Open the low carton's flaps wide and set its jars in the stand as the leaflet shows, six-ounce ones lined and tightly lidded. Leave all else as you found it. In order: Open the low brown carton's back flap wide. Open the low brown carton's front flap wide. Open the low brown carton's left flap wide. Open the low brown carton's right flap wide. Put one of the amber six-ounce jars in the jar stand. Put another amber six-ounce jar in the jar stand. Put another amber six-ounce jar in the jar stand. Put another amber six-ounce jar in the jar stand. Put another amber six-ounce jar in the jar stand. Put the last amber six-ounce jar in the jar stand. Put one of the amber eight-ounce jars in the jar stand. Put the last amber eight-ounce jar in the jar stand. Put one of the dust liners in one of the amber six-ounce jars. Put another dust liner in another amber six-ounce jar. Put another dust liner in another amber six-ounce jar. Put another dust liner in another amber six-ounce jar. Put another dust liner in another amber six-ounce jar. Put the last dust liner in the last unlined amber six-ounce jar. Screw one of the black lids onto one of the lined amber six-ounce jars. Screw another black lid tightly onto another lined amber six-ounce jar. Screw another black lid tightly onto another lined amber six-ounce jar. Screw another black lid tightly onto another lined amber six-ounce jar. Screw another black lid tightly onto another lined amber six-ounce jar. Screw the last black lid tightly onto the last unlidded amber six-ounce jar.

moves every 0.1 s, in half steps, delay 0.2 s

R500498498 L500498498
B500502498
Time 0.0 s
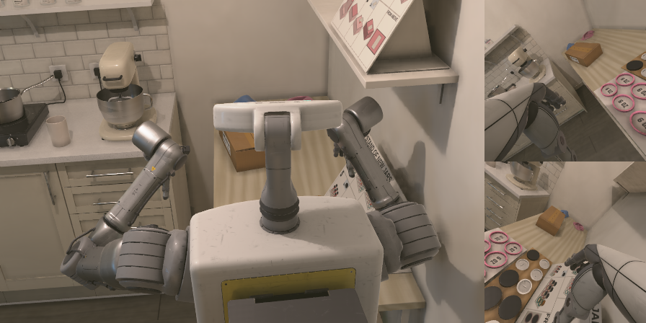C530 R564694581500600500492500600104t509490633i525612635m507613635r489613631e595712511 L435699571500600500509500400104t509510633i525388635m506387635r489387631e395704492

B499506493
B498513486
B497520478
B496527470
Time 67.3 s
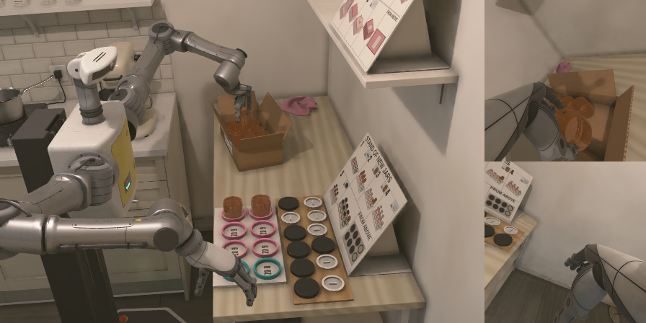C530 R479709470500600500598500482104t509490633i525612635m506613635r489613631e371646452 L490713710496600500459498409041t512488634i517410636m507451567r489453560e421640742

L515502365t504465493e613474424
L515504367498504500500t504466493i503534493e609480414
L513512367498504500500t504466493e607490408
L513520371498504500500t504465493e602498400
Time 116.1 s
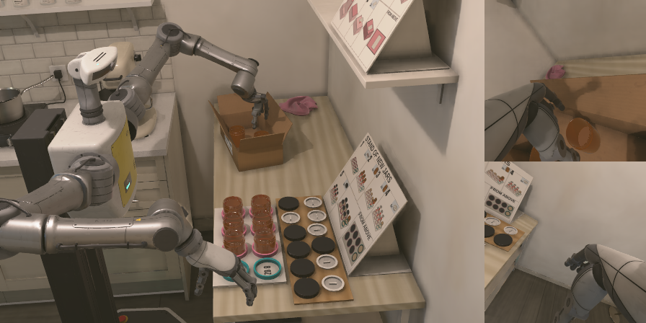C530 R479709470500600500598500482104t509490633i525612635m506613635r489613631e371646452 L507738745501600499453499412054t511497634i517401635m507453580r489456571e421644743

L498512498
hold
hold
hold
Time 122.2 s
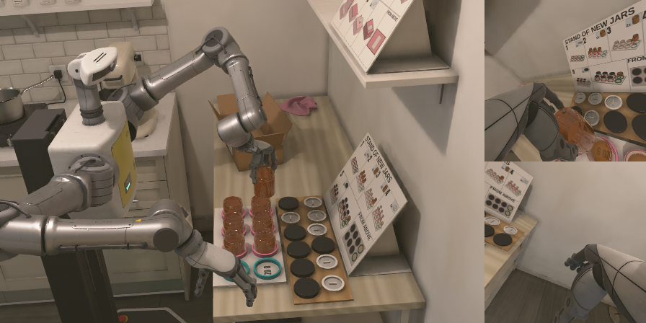C530 R479709470500600500598500482104t509490633i525612635m506613635r489613631e371646452 L505717601501600500431501428041t512488634i518410636m507452568r489454560e474627662

L497516366498510498500t501464492
L497516368498508498500t501464492i503536492
L495524376496508498500t501464492
L496542390496508498500t501464492
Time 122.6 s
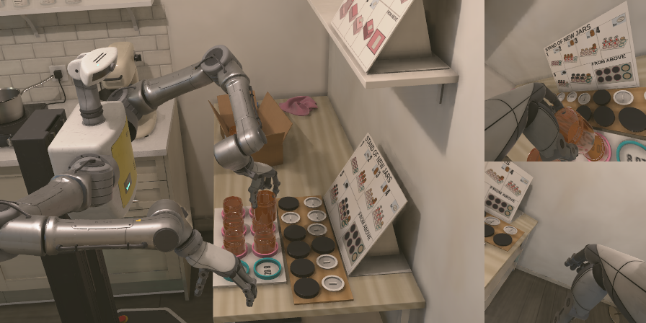C530 R479709470500600500598500482104t509490633i525612635m506613635r489613631e371646452 L505721569501600500426501433041t512488634i517410635m507452568r489454560e475636630

L499564424498506498500t501464493
L501582462t501465493
L502582490t501465493
L500572504t501465493
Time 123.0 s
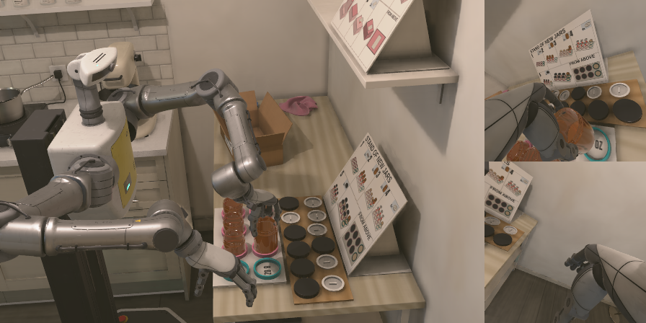C530 R479709470500600500598500482104t509490633i525612635m506613635r489613631e371646452 L505733552501600500424501435041t512488634i516410635m507452568r489454560e473649614

L500548506t501465493
L498522504t501465493
Lt501464493
Lt501464493
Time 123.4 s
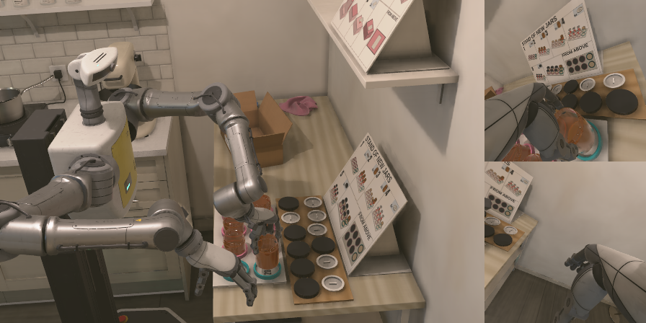C530 R479709470500600500598500482104t509490633i525612635m506613635r489613631e371646452 L505745552501600499424501436041t512488634i516410635m507452568r489454560e473656612

Lt501464493
Lt501464492
Lt501463492i504537492
L498496504t501463492
Lt501462492i503538491
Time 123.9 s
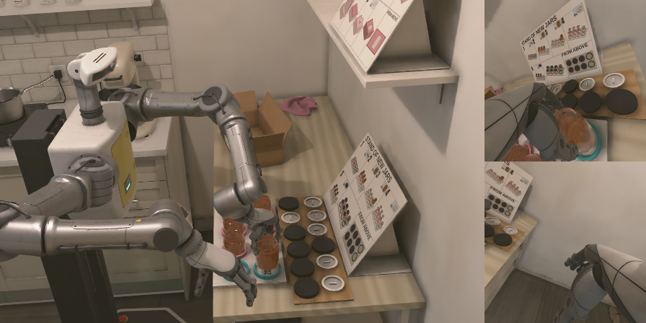C530 R479709470500600500598500482104t509490633i525612635m506613635r489613631e371646452 L505745552501600499423501436041t512488634i517410635m507452568r489454560e473656612

Lt501462492
Lt501462492
Lt501462491
L498500504t501462491
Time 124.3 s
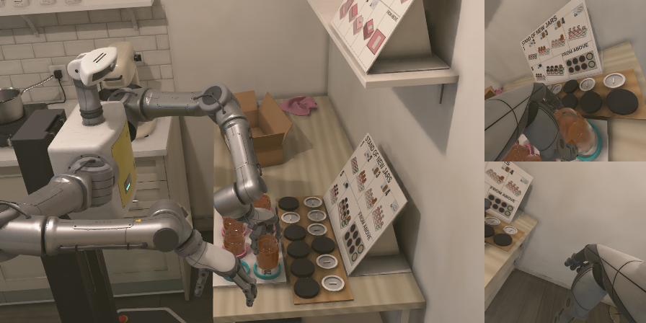C530 R479709470500600500598500482104t509490633i525612635m506613635r489613631e371646452 L505744552501600499423501436041t512488634i516410635m507452568r489454560e473655612

L496510504t501462492
L496520502t501462492
L496524502t501463492i504537492
L496524502t501463492
L496524502t500463492e504530500
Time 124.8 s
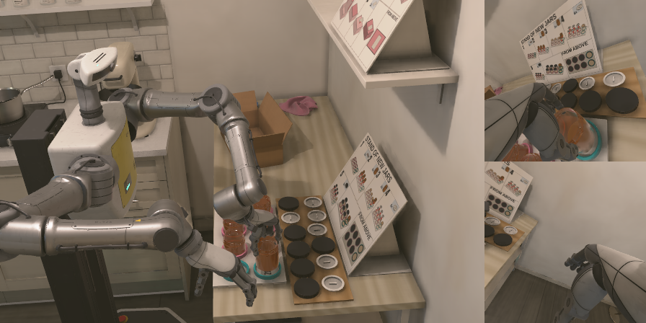C530 R479709470500600500598500482104t509490633i525612635m506613635r489613631e371646452 L505747552501600499424501436041t512488634i516410635m507452568r489454560e474657612

L498520502t500463492e506534502
L498512502t500462492e504526500
Lt500462492i502538491
Lt501462492
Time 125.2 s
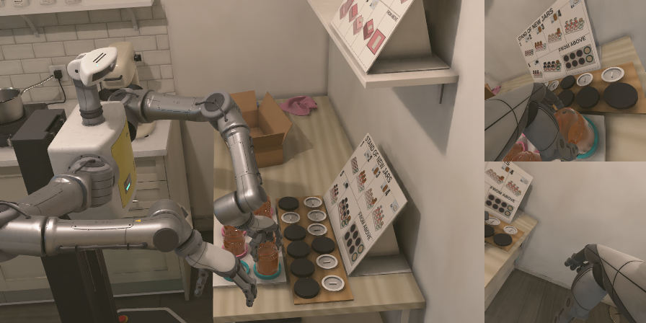C530 R479709470500600500598500482104t509490633i525612635m506613635r489613631e371646452 L505752552501600499424501436041t512488634i518410636m507452568r489454560e475662612

Lt501462491
Lt500471495i502529495
Lt500490500i501510500
Lt500501500i501500500
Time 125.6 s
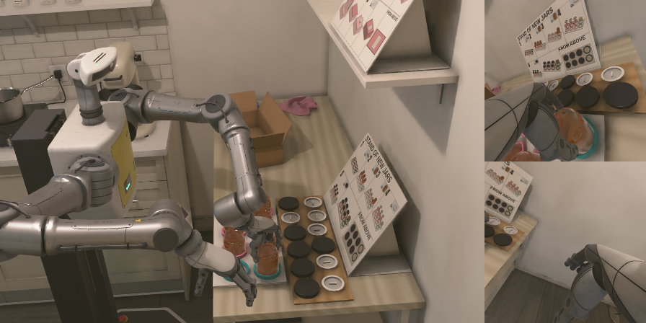C530 R479709470500600500598500482104t509490633i525612635m506613635r489613631e371646452 L505752552501600499423501436042t512489634i517410635m507452568r489454560e475663612

Li501499500
hold
Lt500501500i500499500
Lt500502500i500498500
Lt499507500i499494500m500501504r500501503
Li499494500m500502507r500501506
Lt499504500m500502508r500501506
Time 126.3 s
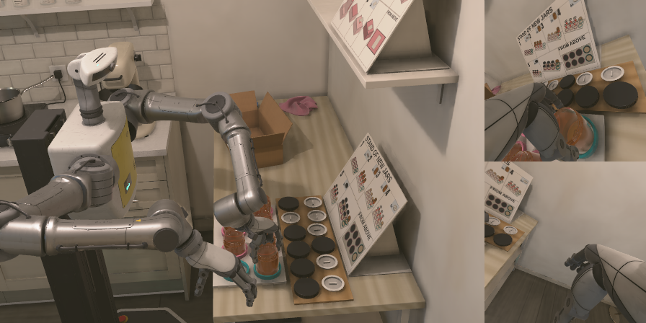C530 R479709470500600500598500482104t509490633i525612635m506613635r489613631e371646452 L505752552501600499423501436049t511493634i517405635m507452569r489454561e475663612

L498494502i500499500m500500507r500501506
L498474502m500499505r500501505e502498504
L496452508
L494442540500498502500
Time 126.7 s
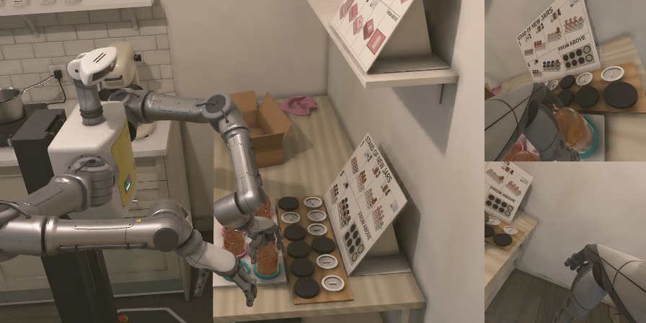C530 R479709470500600500598500482104t509490633i525612635m506613635r489613631e371646452 L505752552501600499423501436054t511497634i516401635m507454578r489456568e475663612

L491442576500496502500r500500501
L488452609500492502500
L487466627502490502500m499500501
L485474635502490502500
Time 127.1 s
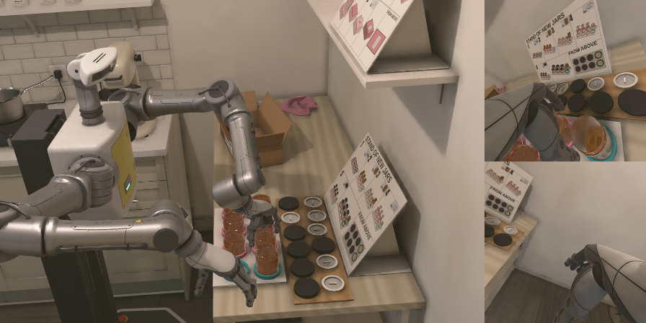C530 R479709470500600500598500482104t509490633i525612635m506613635r489613631e371646452 L503740565501600499425500434054t511497634i516401635m507453579r489456571e479652626

L485476635502490502500
L483476635502490504500
L483476635502490504500
L483476633502490504500
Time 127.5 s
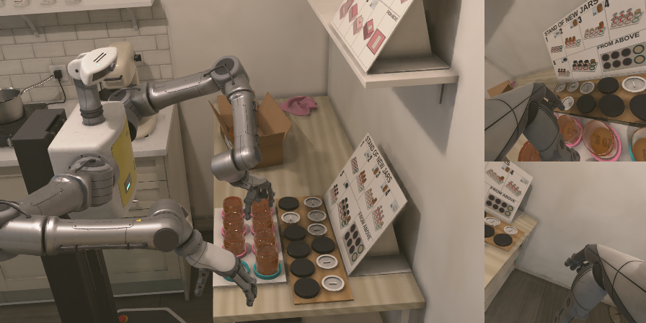C530 R479709470500600500598500482104t509490633i525612635m506613635r489613631e371646452 L501735589501600499429500429054t511497634i516401635m506453580r489456571e481645644

L485476635504490502500
L485476635504490502500
L485476635502490502500
L483476637502490504500
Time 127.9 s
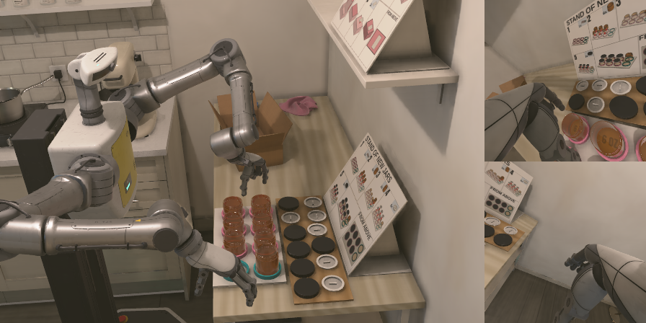C530 R479709470500600500598500482104t509490633i525612635m506613635r489613631e370646452 L497730619500600499434499424054t511497634i516401635m506453580r489456571e478638674

L483476635502490504500
L483476635502490502500e436480614
L483476635502490502500
L483478635502490502500
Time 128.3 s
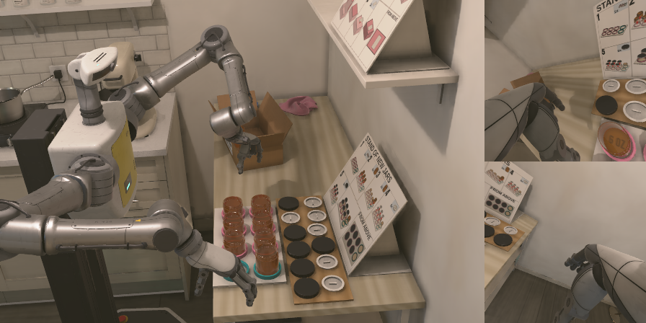C530 R479709470500600500598500482104t509490633i525612635m506613635r489613631e370646452 L494725646499600499440499420054t511497634i516401635m506453580r489456571e466633700

L485480635502490502500
L485484635502490502500
L485488635502488502500
L483494635502488502500
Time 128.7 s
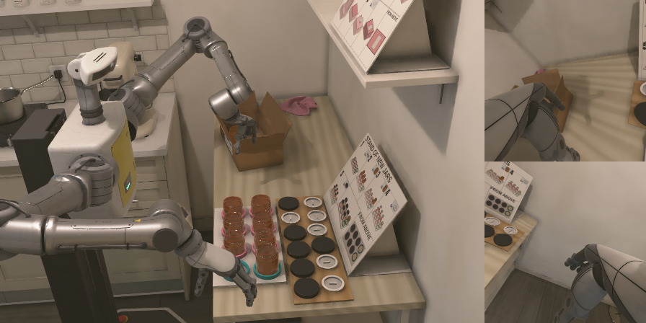C530 R479709470500600500598500482104t509490633i525612635m506613635r489613631e370646452 L491721673497600499445498417054t511497634i516401635m506453580r489456571e447633724

L483498635502490502500
L483502635502490500500
L483506635502490500500
L485514633502490500500
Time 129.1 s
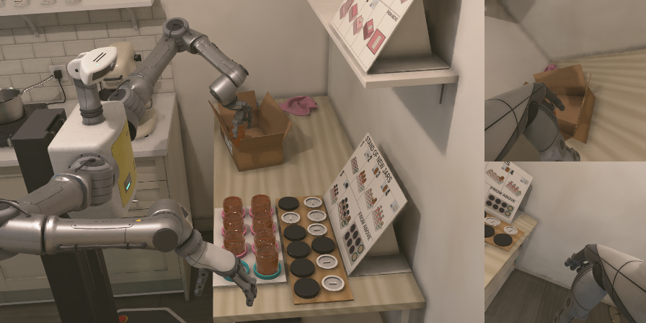C530 R479709470500600500598500482104t509490633i525612635m506613635r489613631e371646452 L488720697496600499451497413054t511497634i516401635m506453580r489456571e430637737

L485522631502492500500
L485528629502494500500
L485532631502494500500
L485534629
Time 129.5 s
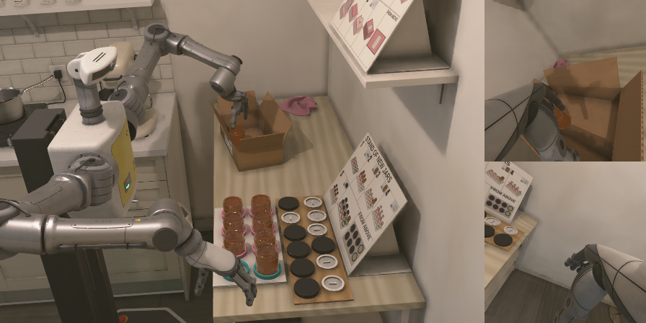C530 R479709470500600500598500482104t509490633i525612635m506613635r489613631e371646452 L484725728495600499456497410054t511497634i516401635m506453580r489456571e405645748

L485536625502496500500
L486542617502494500500
L490548600
L494554562
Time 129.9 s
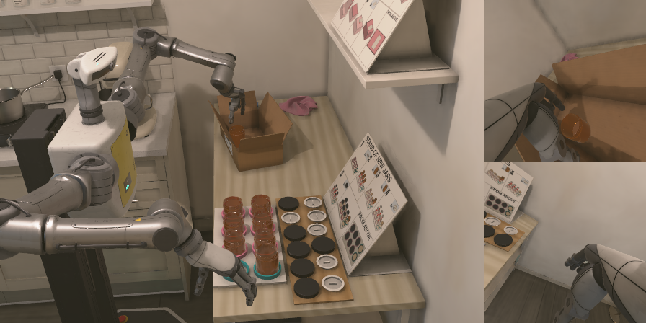C530 R479709470500600500598500482104t509490633i525612635m506613635r489613631e371646452 L481733753494600500460497409054t511497634i517401635m506453580r489456571e395649750

L497552522
L500532500
hold
hold
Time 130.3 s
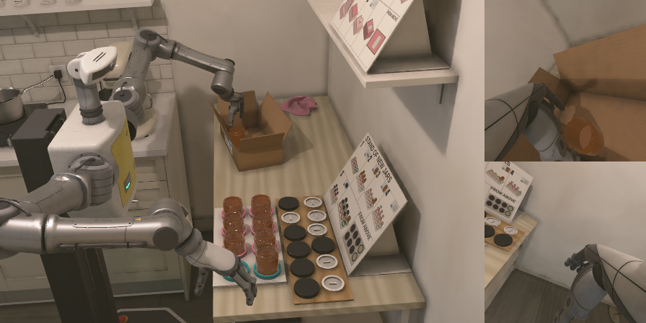C530 R479709470500600500598500482104t509490633i525612635m506613635r489613631e371646452 L480743762494600500460498408054t511497634i516401635m506453580r489456571e397650750

L498498498
hold
hold
L500500496
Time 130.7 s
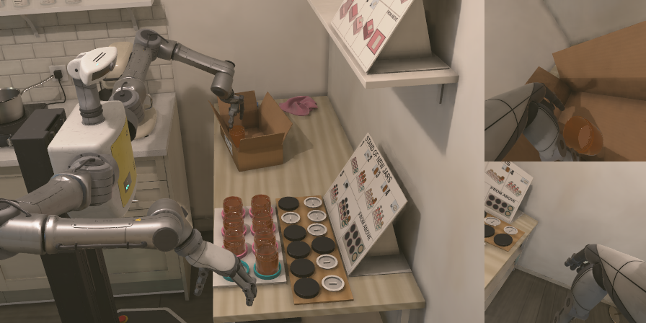C530 R479709470500600500598500482104t509490633i525612635m506613635r489613631e371646452 L480743762495600500460498408054t511497634i517401635m506453580r489456571e397650750

hold
hold
L498498498
hold
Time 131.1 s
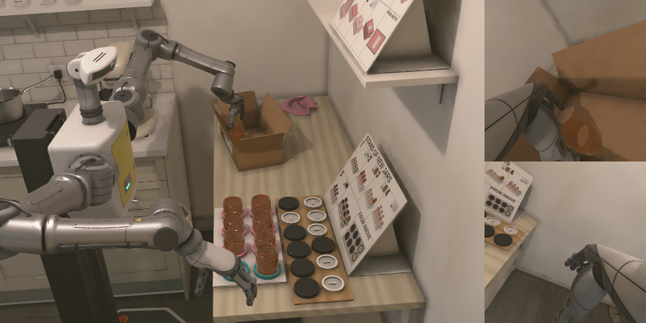C530 R479709470500600500598500482104t509490633i525612635m506613635r489613631e371646452 L481743761495600500460498408054t511497634i517401635m506453580r489456571e397650750

hold
L498512498
L498526498
L498536500
L500536500
L498534500
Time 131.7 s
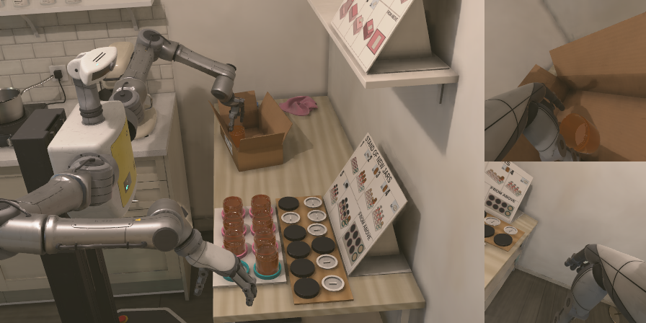C530 R479709470500600500598500482104t509490633i525612635m506613635r489613631e371646452 L481748761495600500460498408054t511497634i517401635m506453580r489456571e400650750

L498530500
L498518500
hold
hold
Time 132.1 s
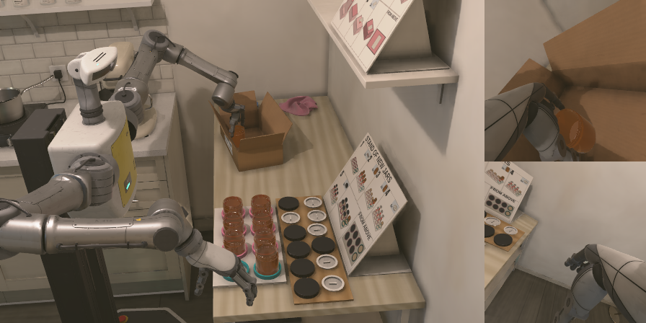C530 R479709470500600500598500482104t509490633i525612635m506613635r489613631e371646452 L481754761495600500460498408054t511497634i517401635m506453580r489456571e404652750

hold
hold
hold
L496498500
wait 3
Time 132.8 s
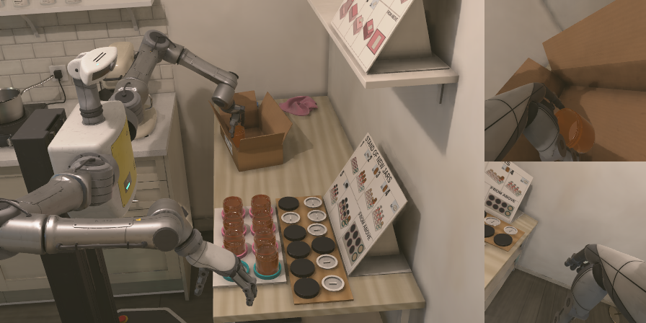C530 R479709470500600500598500482104t509490633i525612635m506613635r489613631e371646452 L481754761495600500460498408054t511497634i517401635m506453580r489456571e403652750

Lt501497500i500503500
Lt501493500i500507500
Lt502491500i500510500
Lt501495500i499500500
Lt500491500i500509500m501500499r500500499
Lt501478498i502523498m501500496r500500497
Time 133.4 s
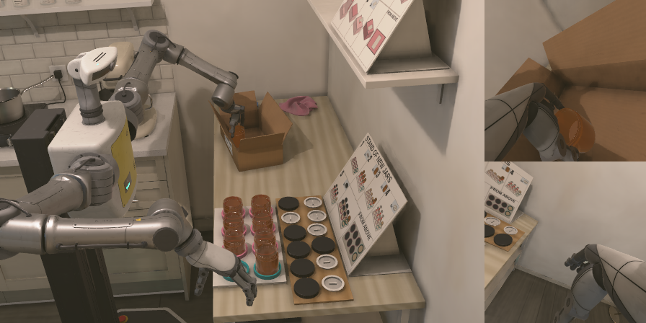C530 R479709470500600500598500482104t509490633i525612635m506613635r489613631e371646452 L481754761495600500460498408045t512491634i517408635m506453580r489456571e403652750

Lt502465493i503537493
Lt503463492i504537492m500500497r500500497
L498484500t503461491i504537491m500500497r500500497
L498460500t503462491i504538491m500500497r500500497
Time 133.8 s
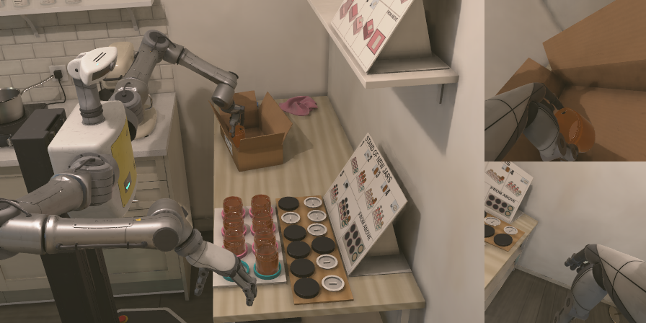C530 R479709470500600500598500482104t509490633i525612635m506613635r489613631e371646452 L481754761495600500460498408041t512488634i516410636m507453577r489456568e403652750

L498432500t503462492m500500497r500500497
L498406498t503462491m500500497r500499497
L496392492t503462491m500500497r500499497
L497388482t503462491m500500497r500499497
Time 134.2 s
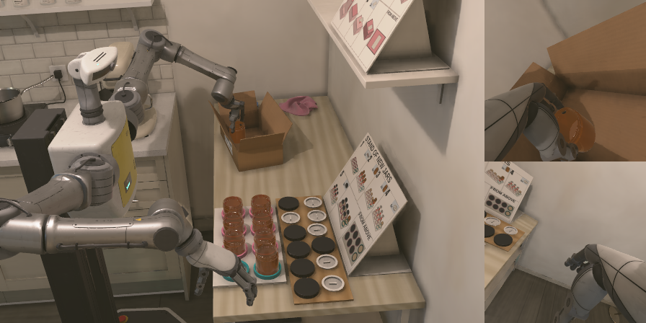C530 R479709470500600500598500482104t509490633i525612635m506613635r489613631e371646452 L481747761495600500460498408040t512488634i517410636m507453573r489456565e399650750

L498396456t503462491m500500497
L499410418500504500500t504462491m500499498r500499498
L500424390t504462491m500499498
L499428378500506502500t504462491r499499499
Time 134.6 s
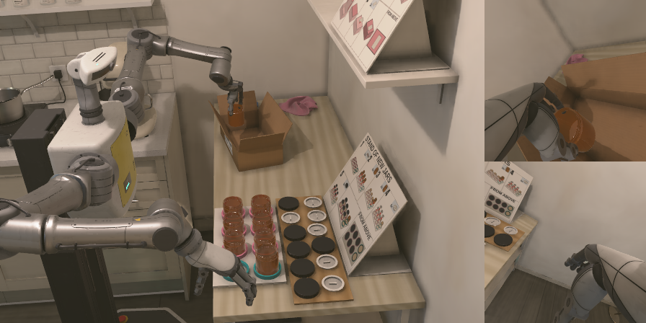C530 R479709470500600500598500482104t509490633i525612635m506613635r489613631e371646452 L480723755496600500460499408040t512488634i517410636m507453569r489455561e390648750

L499436372498506502500t504462491
L497452368498508502500t504462491
L497470364498512502500t504462491e573474483
L497486360500514502500t504462491
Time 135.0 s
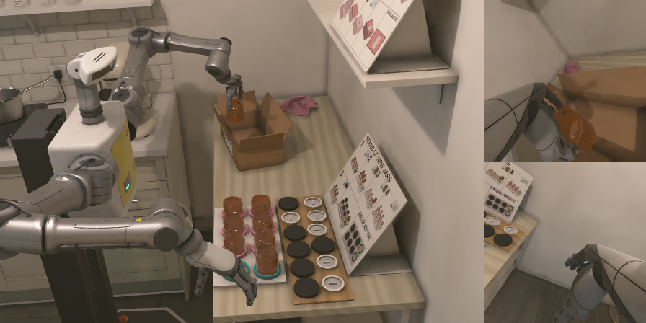C530 R479709470500600500598500482104t509490633i525612635m506613635r489613631e371646452 L481709730496600501456499410041t512488634i517410636m507452568r488454560e397646749

L497494358500514502500t504462491
L497500356498516502500t504462491
L499502358498516502500t504462491
L497502358498516500500t504462491e621462431
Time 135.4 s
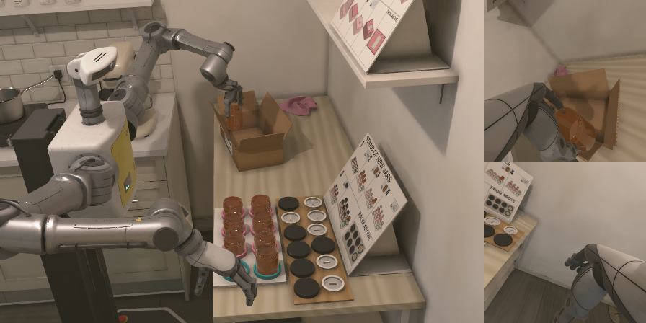C530 R479709470500600500598500482104t509490633i525612635m506613635r489613631e371646452 L480706705496600502449499414041t512488634i517410636m507452568r488454560e411641745

L497504358498514500500t504462491
L495508358498514502500t504462491
L495516358498514502500t504462492
L497518360498514500500t504462492e615484378
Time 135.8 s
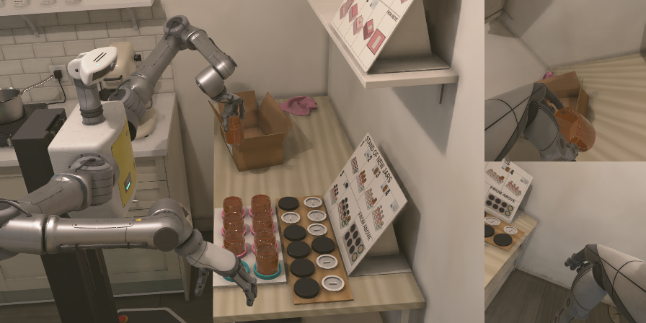C530 R479709470500600500598500482104t509490633i525612635m506613635r489613631e371646452 L481707673496600502439499421041t512488634i517410636m507452568r488454560e442633727

L497520360498514500500t504462491e603488366
L495518360498512502500t504463492i502537492e591496362
L495518358498512500500t504463492e581504359
L497518362496514500500t504463492e563508358
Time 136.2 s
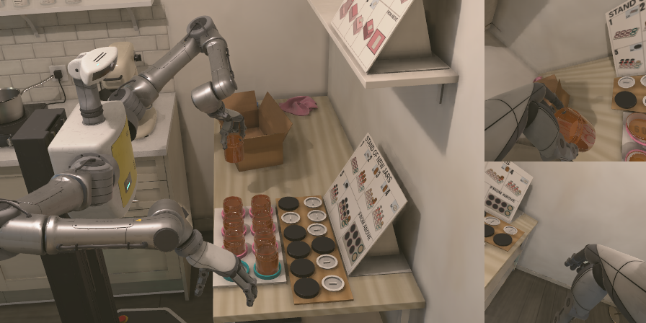C530 R479709470500600500598500482104t509490633i525612635m506613635r489613631e371646452 L481710644496600503432499427041t512488634i517410636m507452568r488454560e464630700

L497520362496514500500t504464492i504536492
L495520362498514500500t504465493i504535493
L495520360498514500500t504465493
L495518360498514500500t504466493i505534493
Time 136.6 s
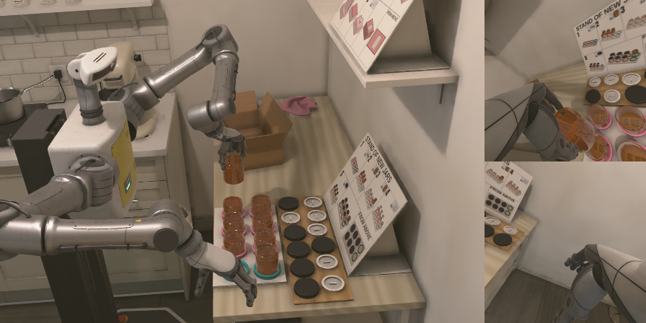C530 R479709470500600500598500482104t509490633i525612635m506613635r489613631e371646452 L481714619495600503426499432041t512488634i515410635m507452568r488454560e474631678

L495518360496512500500t504466493
L495518362496512498500t504466493i504534493
L495520362496514498500t504464492i503536492
L495518362496514498500t504462492i503537492
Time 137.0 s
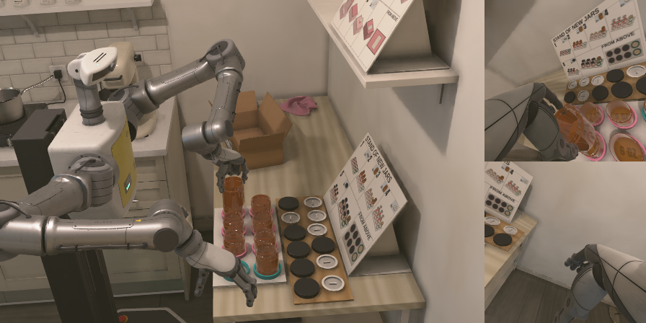C530 R479709470500600500598500482104t509490633i525612635m506613635r489613631e371646452 L481718586495600504420498440041t512488634i517410636m507452568r488454560e478637644

L495528370498514498500t504462491i503538491
L496544386498512498500t504462491
L497566416496508498500t504462491
L498584456t504462491
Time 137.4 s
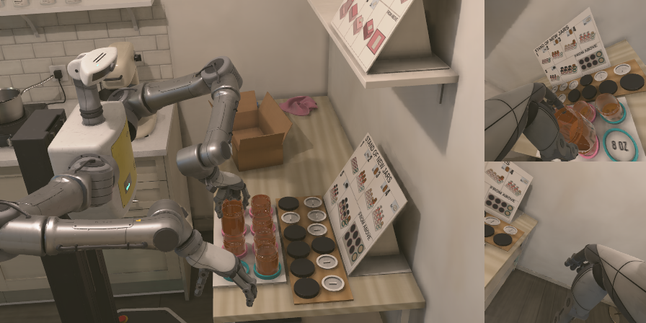C530 R479709470500600500598500482104t509490633i525612635m506613635r489613631e371646452 L481723559496600505415499448041t512488634i517410636m507452568r488454560e474644620

L499588486496502498500t504463492i503537492
L498578500t504463492
L496552502t504463492
L496524502t504463492
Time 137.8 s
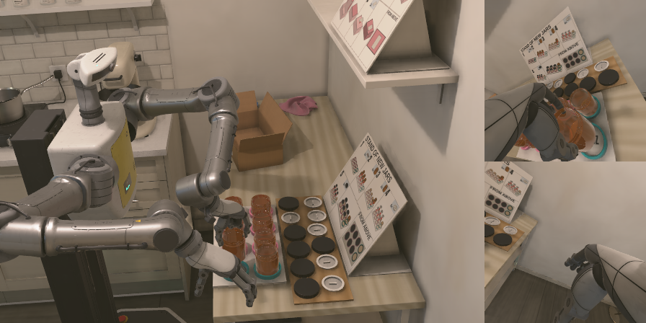C530 R479709470500600500598500482104t509490633i525612635m506613635r489613631e371646452 L481740550496600504413498450041t512488634i517410636m507452568r488454560e474655613

L498504502t504462492
Lt504462492
Lt505462491
Lt505462491i503538491
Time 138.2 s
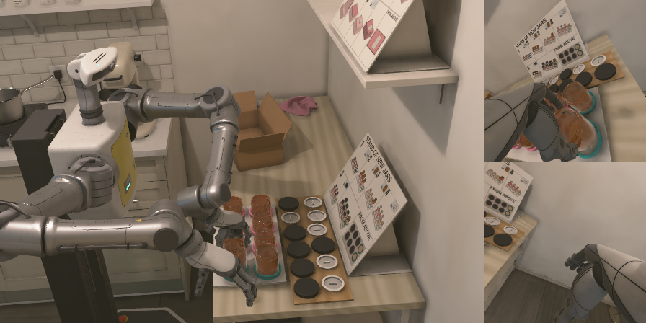C530 R479709470500600500598500482104t509490633i525612635m506613635r489613631e371646452 L481745550496600503413498450041t512488634i517410636m507452568r488454560e474657612

Lt505462491
L498498504t504462491
Lt505463492i504537492
Lt504464492i503536492
Lt504464492
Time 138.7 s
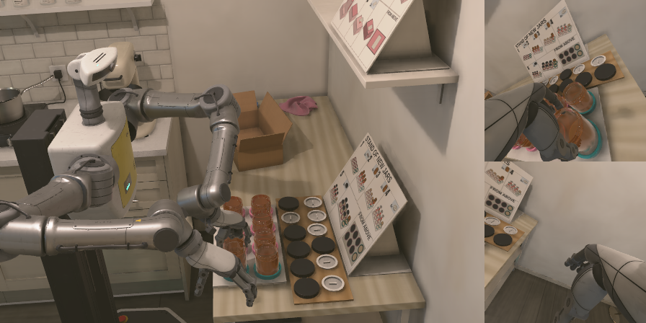C530 R479709470500600500598500482104t509490633i525612635m506613635r489613631e371646452 L481745550496600503413498450041t512488634i516410636m507452568r488454560e474657613

Lt504463492i503536492
L496500502t504464493i505535493
L496508504502500502500t504465493
L496518504t504465493
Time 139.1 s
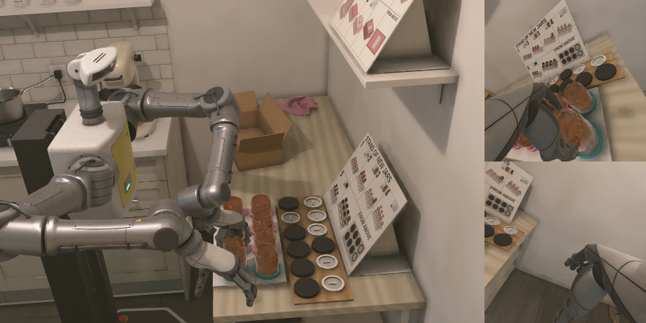C530 R479709470500600500598500482104t509490633i525612635m506613635r489613631e371646452 L481745550496600503413498450041t512488634i515410635m507452568r488454560e474657613

L496524504t504464492
L496524504t504462492i503537492e504530498
L498524502t504462491e506536502
L498520502t504462491i503538491e504534498
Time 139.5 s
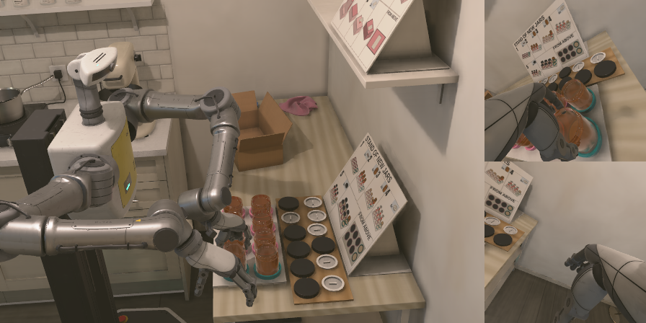C530 R479709470500600500598500482104t509490633i525612635m506613635r489613631e371646452 L480749551495600504413498450041t512488634i517410636m507452568r488454560e474661612

L498512502t504462491e502522498
Lt504462491
Lt504463492i503537492
Lt504463492i503536492
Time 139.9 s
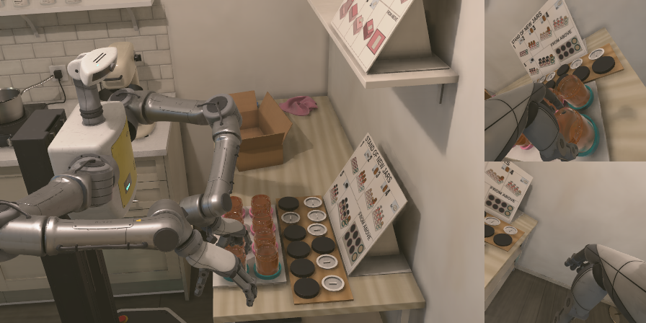C530 R479709470500600500598500482104t509490633i525612635m506613635r489613631e371646452 L480752551495600504413498450041t512488634i516410636m507452568r488454560e475665612

L498500502t504464492
Ri499500500m500493500r500498500 Lt504464492
Ri496500500m499472494r499479500 Lt504464492
Ri493500500m499446474r499445485 Lt504464492
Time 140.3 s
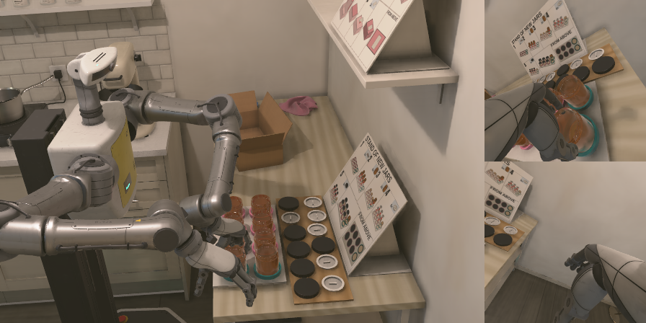C530 R479709470500600500598500482104t509490633i525612635m506613635r489613631e371646452 L480752551496600504413498450041t512488634i515410635m507452568r488454560e475665612

Ri493500500m500446451r500438458 Lt504464492
Rm501469458r501458444 Lt504464492
Rm501491478r502486459 Lt504464492
Rm501498492 Lt504464492
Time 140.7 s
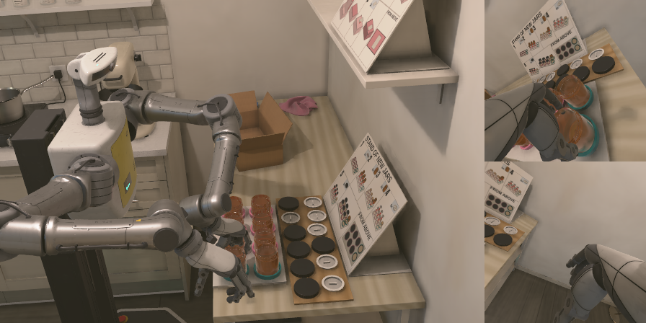C530 R479709470500600500598500482075t509490633i517611635m506551597r488549601e371646452 L480752551496600504413498450041t512488634i515410635m507452568r488454560e475665612

Rm500499495r501500495 Lt503464492
Lt503464492
Rm500500498 Lt503464493
Lt503465493i504535493
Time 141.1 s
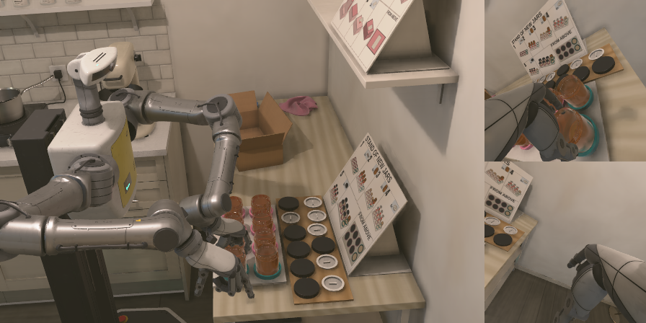C530 R479709470500600500598500482073t509490633i516612634m507547582r490543572e371646452 L480752551496600504413498450041t512488634i515410635m507452568r488454560e475665612

R502500506500502500500t501504501i500493502 Lt502476497i503523497
R517510519500510500500t501508501i500489502 Lt500494500i500506500
R537524537500520500500t502510501i500487501 Lt500501500i499500500
R560542558500530500500t502510500i500489500 Li499499500
R579554573498540500500t502509500i500491497
